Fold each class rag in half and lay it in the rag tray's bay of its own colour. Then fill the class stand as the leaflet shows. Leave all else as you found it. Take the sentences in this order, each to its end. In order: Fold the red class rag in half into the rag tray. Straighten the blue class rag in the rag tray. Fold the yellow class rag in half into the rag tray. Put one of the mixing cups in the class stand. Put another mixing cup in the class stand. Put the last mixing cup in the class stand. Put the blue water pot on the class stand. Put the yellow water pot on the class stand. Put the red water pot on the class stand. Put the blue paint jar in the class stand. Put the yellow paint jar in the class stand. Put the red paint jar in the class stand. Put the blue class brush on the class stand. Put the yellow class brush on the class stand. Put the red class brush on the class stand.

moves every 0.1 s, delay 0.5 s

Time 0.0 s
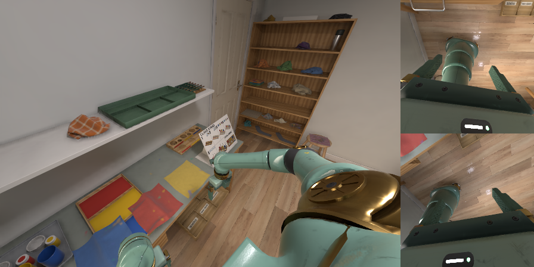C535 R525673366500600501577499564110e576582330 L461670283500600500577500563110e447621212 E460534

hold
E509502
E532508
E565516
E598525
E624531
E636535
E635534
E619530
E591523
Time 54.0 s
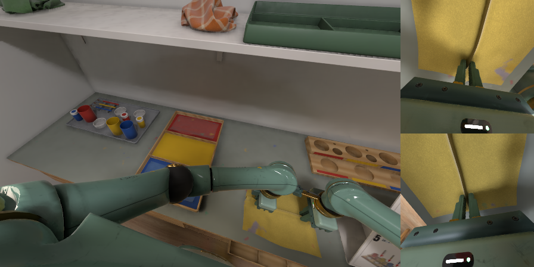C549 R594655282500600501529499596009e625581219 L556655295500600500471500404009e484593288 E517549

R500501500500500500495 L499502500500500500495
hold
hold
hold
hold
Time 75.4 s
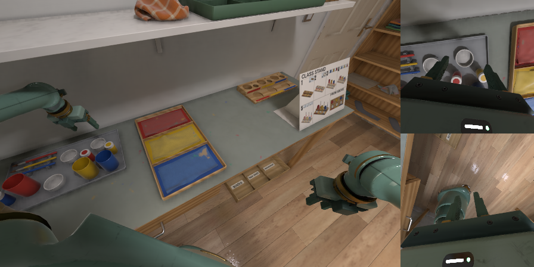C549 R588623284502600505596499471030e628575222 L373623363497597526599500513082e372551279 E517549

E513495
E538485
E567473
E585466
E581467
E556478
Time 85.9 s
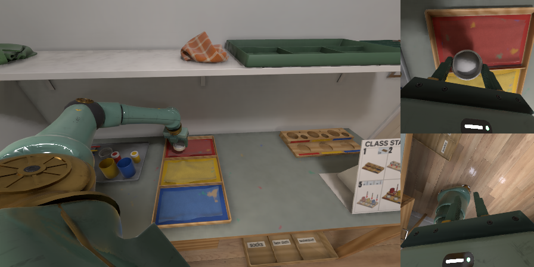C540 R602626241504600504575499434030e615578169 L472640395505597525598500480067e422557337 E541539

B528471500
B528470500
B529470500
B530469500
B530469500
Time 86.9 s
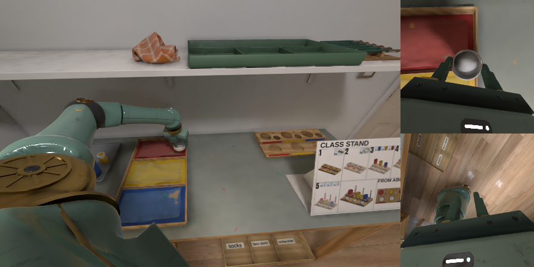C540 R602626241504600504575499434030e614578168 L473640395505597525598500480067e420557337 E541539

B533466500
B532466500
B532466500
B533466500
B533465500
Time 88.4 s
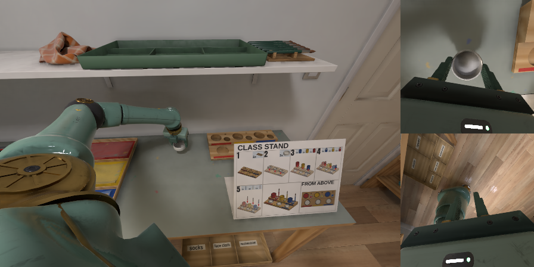C540 R602626241504600504575499434030e613578168 L473640395505597525598500480067e420557337 E541539

B531467500
B531468500
B530469500
B529469500
B529470500
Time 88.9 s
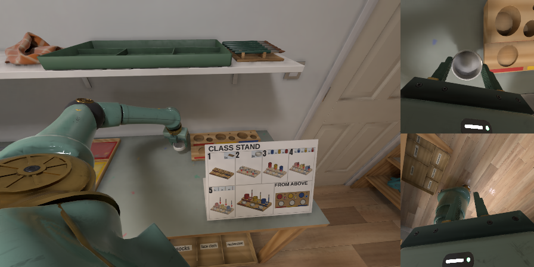C539 R602626241504600504575499434030e613578168 L472640395505597525598500480067e420557337 E541539

B529470500
B528471500
B527472500
B527472500
B526473500
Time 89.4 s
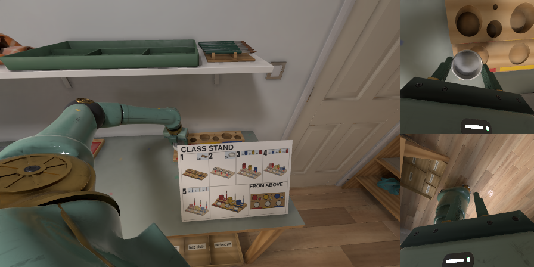C540 R602626241504600504575499434030e613578168 L473640395505597525598500480067e420557337 E541539

B525474500
B524475500
B524476500
B523477500
B521477500
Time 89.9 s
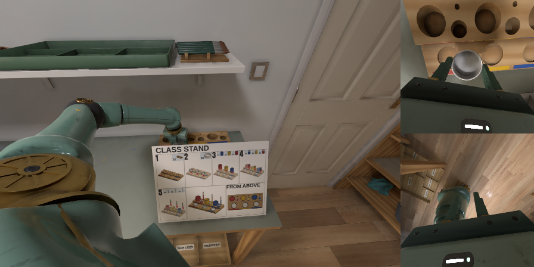C540 R602626241504600504575499434030e615578168 L473640395505597525598500480067e422557337 E541539

B520478500
B520480500
B519481500
B518481500
B517482500
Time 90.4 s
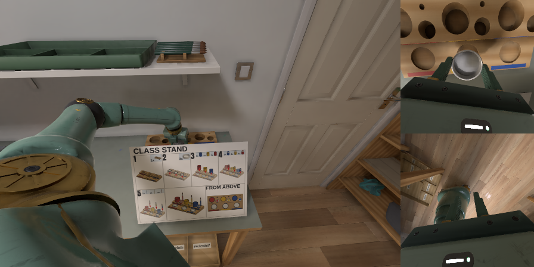C540 R602626241504600504575499434030e613578168 L472640395505597525598500480067e420557337 E541539

B516484500
B514485500
B513486500
B512487500
B511488500
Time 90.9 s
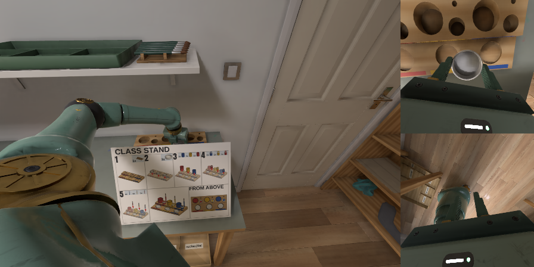C540 R602626241504600504575499434030e613578168 L472640395505597525598500480067e420557337 E541539

B510490500
B509491500
B508492500
B507493500
B506494500
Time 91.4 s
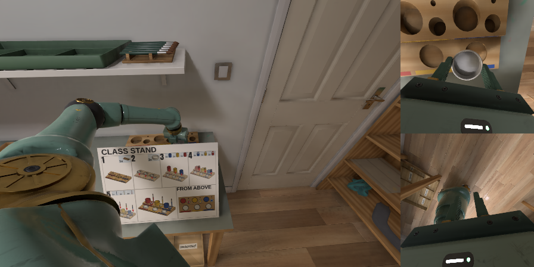C540 R602626241504600504575499434030e614578168 L472640395505597525598500480067e421557337 E541539

B504496500
B503497500
hold
hold
hold
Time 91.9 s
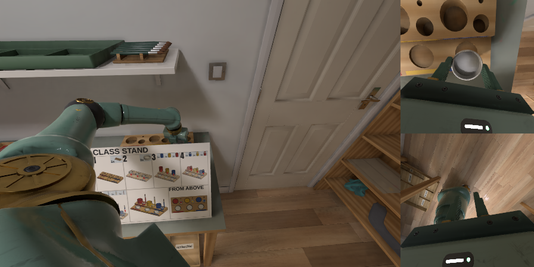C540 R602626241504600504575499434030e613578168 L472640395505597525598500480067e420557337 E541539

L495510509
L492520516
L495521512
L498516505
L500511500
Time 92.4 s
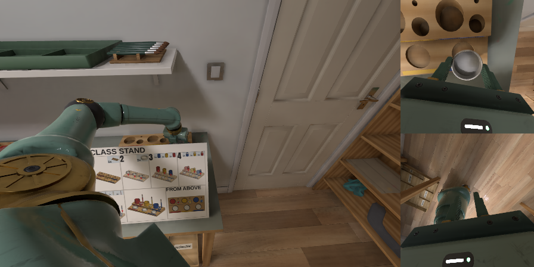C540 R602626241504600504575499434030e613578168 L472640395505597525598500480067e420557337 E541539

L500507499
hold
hold
hold
L500501499
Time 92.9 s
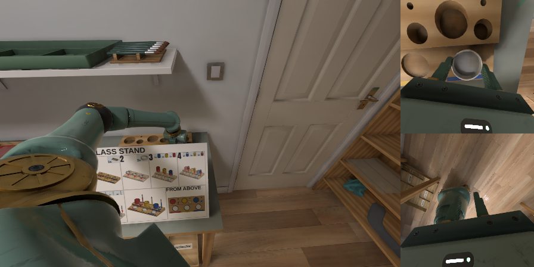C540 R602626241504600504575499434030e613578168 L470649399505597525598500480067e425562338 E541539

L500503499
L500503499
L500503500
L500503500
L500504500
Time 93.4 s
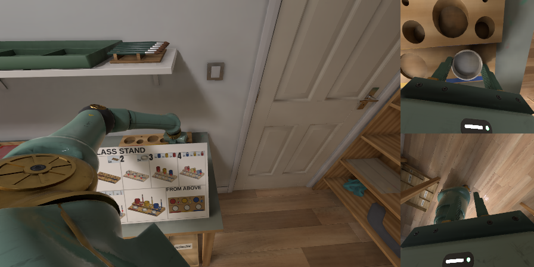C540 R602626241504600504575499434030e613578168 L470650399505597525598500480067e425563338 E541539

L500504500
L500503499
L500502499
L499502499
L499502500
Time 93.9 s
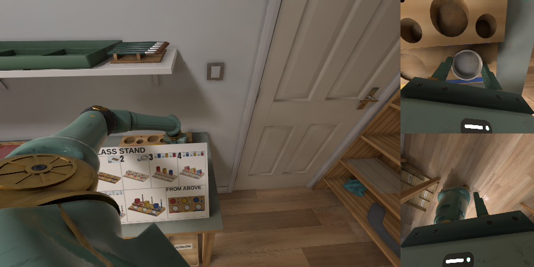C540 R602626241504600504575499434030e613578168 L471652399505597525598500480067e426564338 E541539

L499503500
hold
hold
L500502500
hold
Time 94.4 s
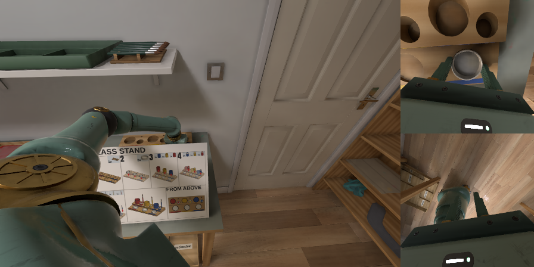C539 R602626241504600504575499434030e613578169 L471654399506597525598500480067e427565338 E541539

L500500500
L500499499
L499498499
L499497500
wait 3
L501498499500500500490
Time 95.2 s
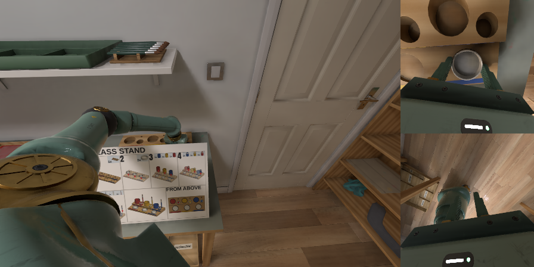C540 R602626241504600504575499434030e613578168 L471654399505597525598500480067e427564338 E541539

L501496499
L500494500
L499495500
hold
L500500500
L500502500
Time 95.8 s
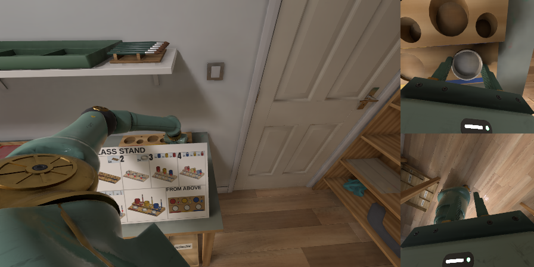C540 R602626241504600504575499434030e613578168 L471653399505597525598500480067e426564338 E541539

L500504500
L500505500
L500504499
L500504499
L499504499
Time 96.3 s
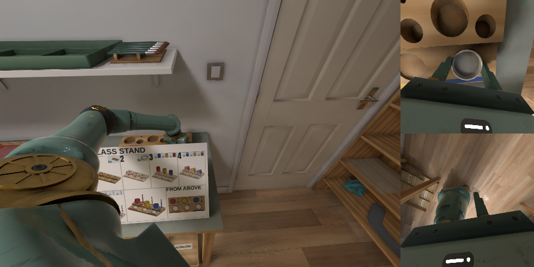C540 R602626241504600504575499434030e613578168 L471652399505597525598500480067e426564338 E541539

L499505500
L499507500
L499508500
L499509500
hold
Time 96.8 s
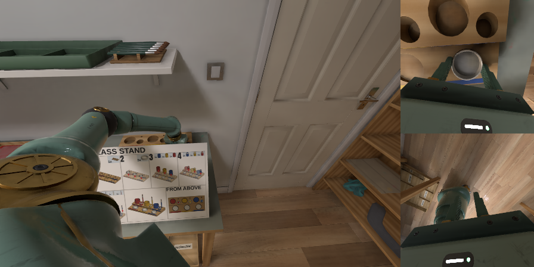C539 R602626241504600504575499434030e613578169 L471654399506597525598500480067e427565338 E541539

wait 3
L499507500
L499505500
L499504500
L499502500
L499500500
L500499499
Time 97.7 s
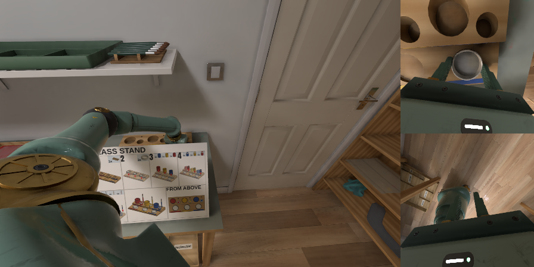C539 R602626242504600504575499434030e613578169 L471654400506597525598500480067e427565339 E541539

L500498499
hold
hold
L500499500
hold
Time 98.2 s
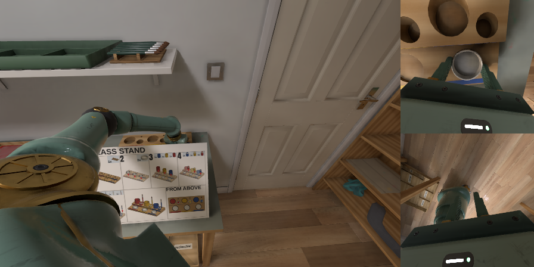C540 R602626241504600504575499434030e613578168 L470654399505597525598500480067e427565338 E541539

L500500500500500500504
L500501500
L500502500
hold
L500501499500500500515
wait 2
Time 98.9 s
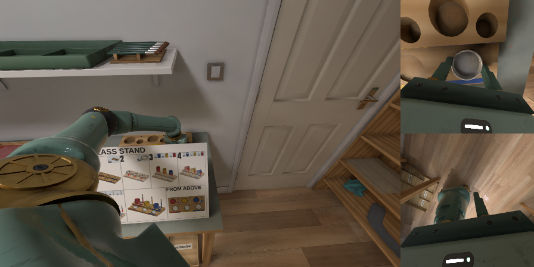C540 R602626241504600504575499434030e613578168 L471653399505597525598500480067e427564338 E541539

hold
L499498500
L499492500
L500484500
L500477500
L499475500
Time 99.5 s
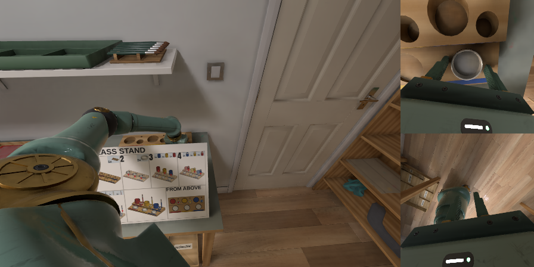C540 R602626241504600504575499434030e613578168 L471654399505597525598500480082e427565338 E541539

L499479499500502500500
L498484499500506500500
L498487498500510500500
L496488497500513500500
L495488497500516500500
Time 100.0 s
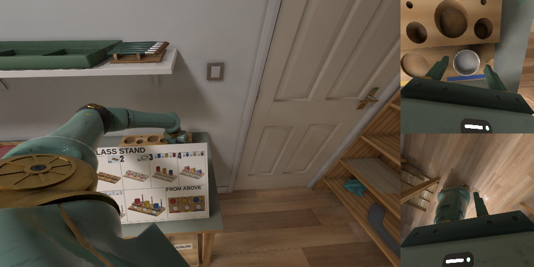C540 R602626241504600504575499434030e613578168 L470646399505597525598500480082e424562338 E541539

L494489497500518500500
L494490496500519500500
L494491496500519500500
L494493496500517500500
L496494496500515500500
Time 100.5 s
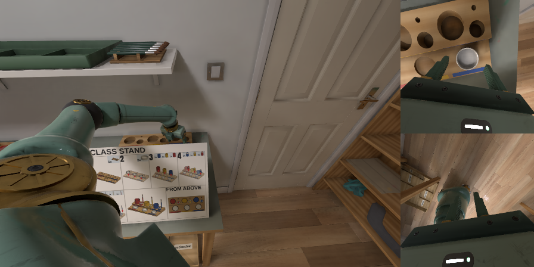C540 R602626241504600504575499434030e613578168 L469638398509597524593500464082e419558336 E541539

L497496497500511500500
L498498498500507500500
hold
L499499500500501500500
hold
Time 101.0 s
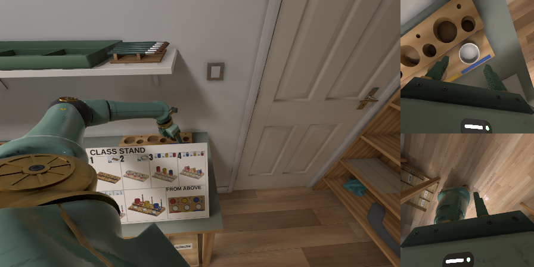C540 R602626241504600504575499434030e613578168 L466633396517597520574500432082e413555333 E541539

hold
hold
B499501500
B498502500
B497503500
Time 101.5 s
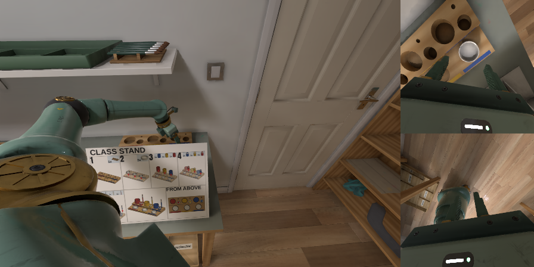C540 R602626241504600504575499434030e613578168 L465633396519597518569501427082e413554333 E541539

B496504500
B495506500
B493507500
B492508500
B491509500
B489511500
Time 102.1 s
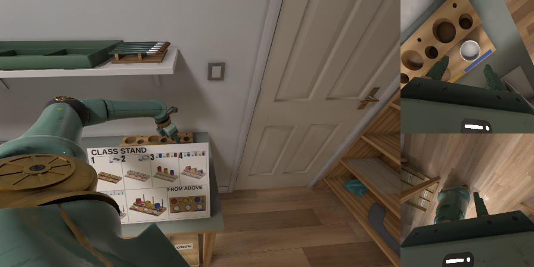C540 R602626241504600504575499434030e614578168 L465633396519597518569501428082e413554333 E541539

B488512500
B487514500
B486515500
B484516500
B483517500
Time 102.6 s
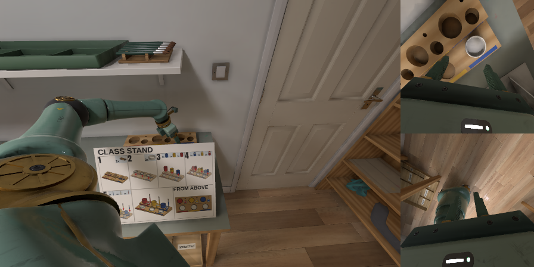C540 R602626241504600504575499434030e614578168 L465633396519597518569501428082e413554333 E541539

B482518499
B481519500
B480520500
B479522500
B478523500
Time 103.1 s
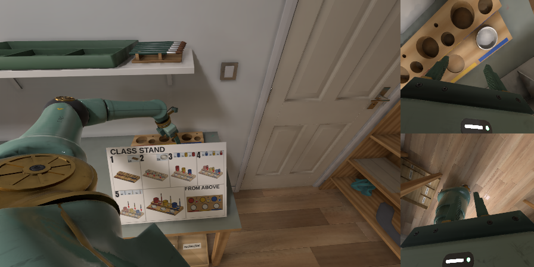C540 R602626241504600504575499434030e615578168 L465633396519597518569501428082e414554333 E541539

B477524500
B476525500
B475525500
B474526499
B473528499
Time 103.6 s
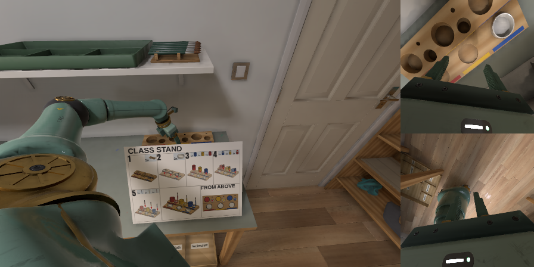C540 R602626241504600504575499434030e615578169 L465633396519597518569501428082e414554333 E541539

B472529500
B471529500
B471530500
B470531500
B469532500
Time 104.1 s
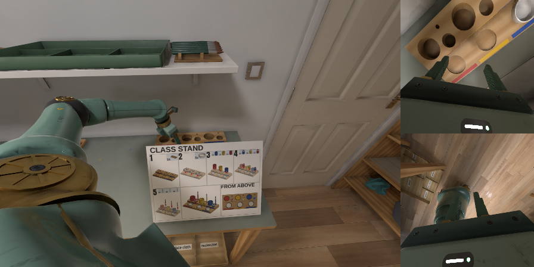C539 R602626241504600504575499434030e615578169 L465633396519597518569501428082e414554333 E541539

B468532500
B467533500
B467534500
B467535499
B466535499
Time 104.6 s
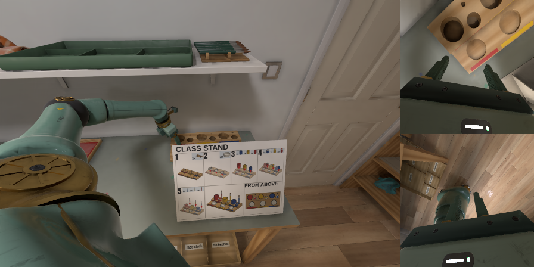C540 R602626241504600504575499434030e616578169 L465633396519597518569501428082e415554333 E541539

B465535500
B465536500
B465536500
B464537500
B463537500
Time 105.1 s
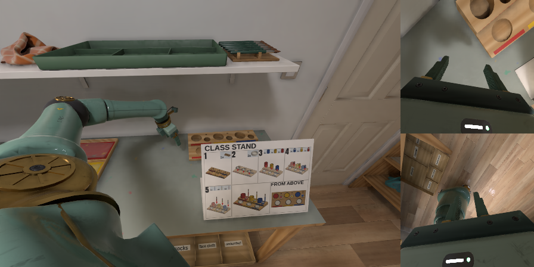C540 R602626241504600504575499434030e616578169 L465633396519597518569500428082e415554333 E541539

B463537500
B463538500
B463538499
B463538499
B463538500
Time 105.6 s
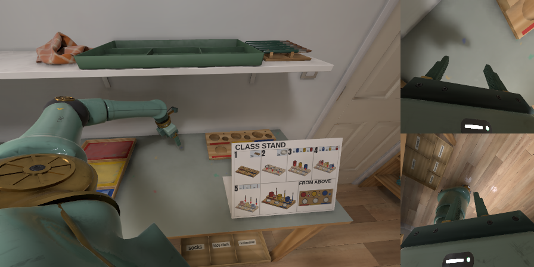C540 R602626241504600504575499434030e616578168 L465633396519597518569501428082e415554333 E541539

B463538500
B463539500
B462539500
B462538500
B463538500
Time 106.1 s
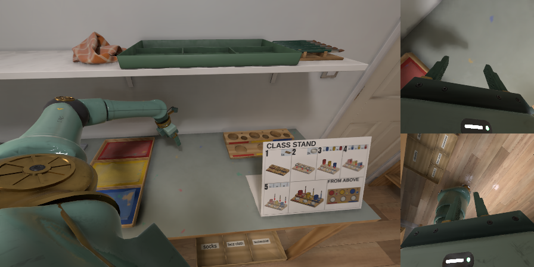C540 R602626241504600504575499434030e616578168 L465633396519597518569501428082e415554333 E541539

B463538499
B463538499
B463538500
B463537500
B464537500
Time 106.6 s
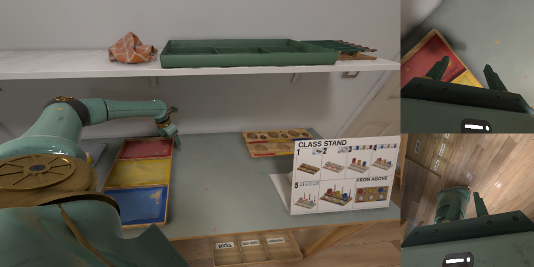C540 R602626241504600504575499434030e616578169 L465633396519597518569500428082e416554333 E541539

B465537500
B465536500
B465536500
B465535500
B466534499
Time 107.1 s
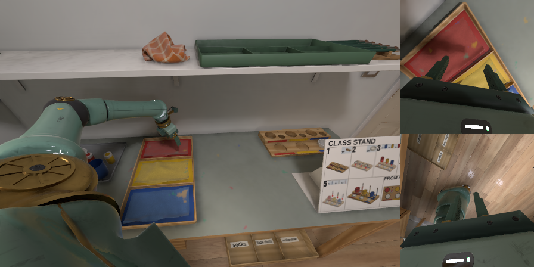C540 R602626241504600504575499434030e616578169 L465633396519597518569500428082e416554333 E541539

B467534499
B467534500
B467533500
B468532500
B469532500
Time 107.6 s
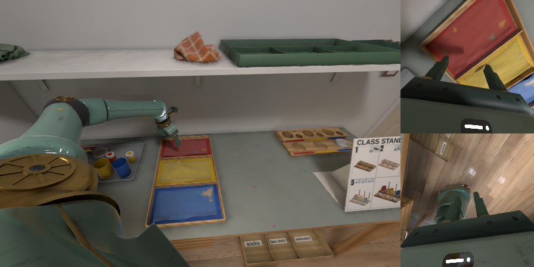C539 R602626241504600504575499434030e614578168 L465633396519597518569500428082e413554333 E541539

B470531500
B471530500
B472529500
B473528499
B473527499
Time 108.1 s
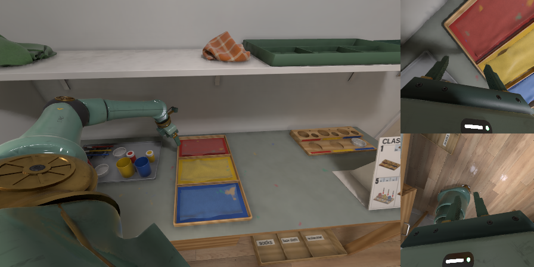C539 R602626241504600504575499434030e616578169 L465633396519596518569500428082e415554333 E541539

B474526500
B475526500
B476525500
B477523500
B478522500
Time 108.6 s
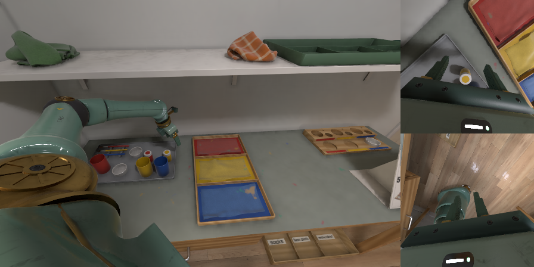C540 R602626241504600504575499434030e616578169 L465633396519597518569500428082e415554333 E541539

B479521500
B481520500
B482519500
B482518500
B483517500
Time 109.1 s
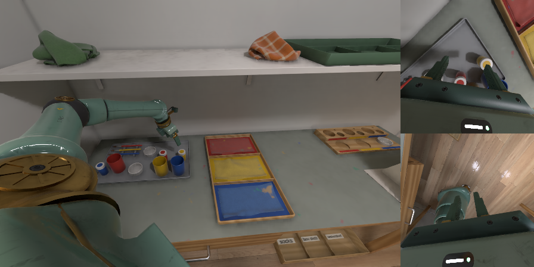C540 R602626241504600504575499434030e615578168 L465633396519597518569500428082e414554333 E541539

B485516500
B486514500
B487513500
B489512500
B490511500
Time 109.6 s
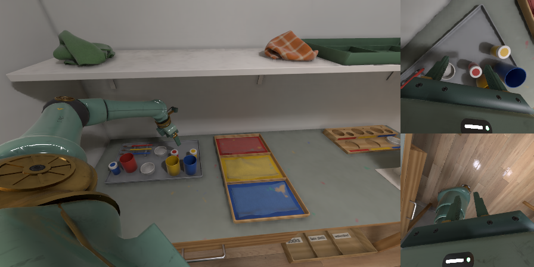C540 R602626241504600504575499434030e615578168 L465633396519597518569500428082e414554333 E541539

B491509500
B492508500
B493507500
B495505500
B496504500
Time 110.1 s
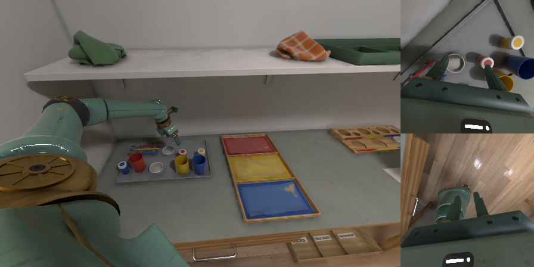C539 R602626241504600504575499434030e614578169 L465633396519596518569500428082e414554333 E541539

hold
B499501500
hold
hold
hold
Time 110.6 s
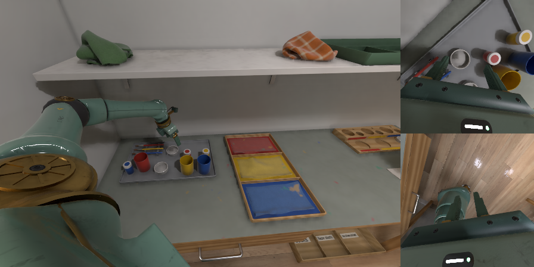C540 R602626241504600504575499434030e614578168 L465633396519596518569500428082e413554333 E541539

L496511502
L493523504500499500500
L492531504
L492532504500499500500
L495527502
L498519501
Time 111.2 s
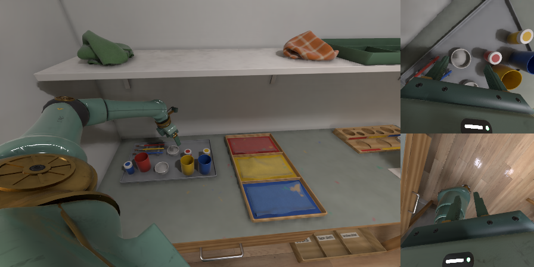C540 R602626241504600504575499434030e613578168 L465633396519597518569500428082e413554333 E541539

L499514500
L500512499
L500509499
L501505500
L500502500
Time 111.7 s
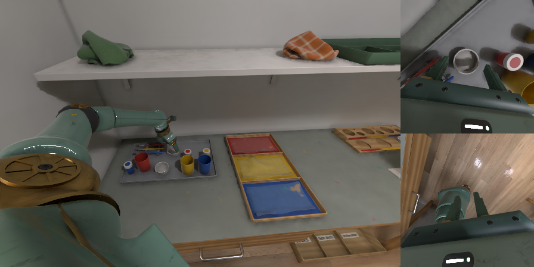C540 R602626241504600504575499434030e613578168 L462648398518597518570500429082e417561334 E541539

hold
hold
L500500500500500500494
hold
L500499499500500500494
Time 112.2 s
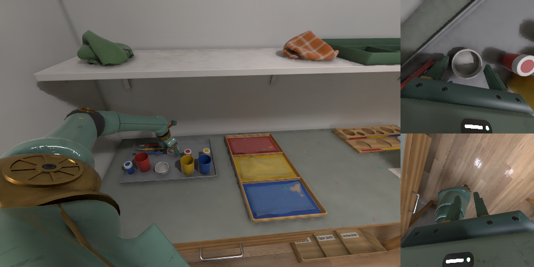C540 R602626241504600504575499434030e613578168 L462654398518597518570500429082e419564335 E541539

L500499499
L500500500500500500494
L500500500
L500500500500500500494
hold
